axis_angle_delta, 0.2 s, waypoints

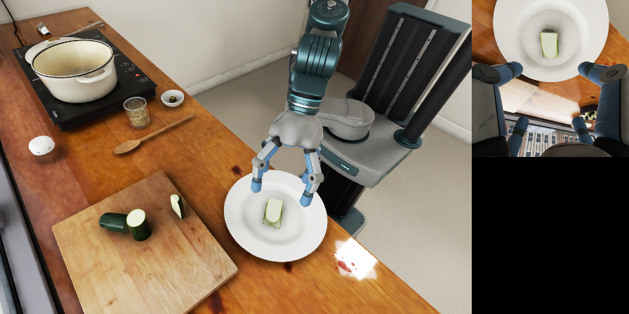R 501 87 171, 36 23 -90, 15 94 30, 122, tips 0 -70 157, 70 0 157, 0 71 158, -70 0 157. Camera 820 282 646, -44 -49 -75, -77 64 4

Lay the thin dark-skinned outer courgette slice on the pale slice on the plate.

position: -0.7 -0.5 2.5; rotation: 0.50 -0.86 0.00 2.9; thumb: 0.0 -0.1 0.1; index: 0.1 0.0 0.0; middle: 0.0 0.0 0.0; ring: 0.0 0.0 0.0
